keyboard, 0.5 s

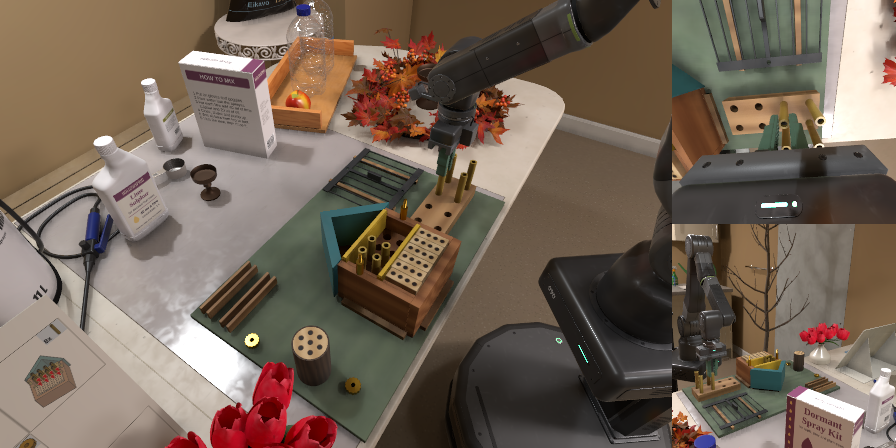R 216 554 683, 0 100 0, 57 0 82, 14. Camera 671, -2 73 69, 100 2 0

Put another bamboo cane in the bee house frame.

> d1 r12 x6
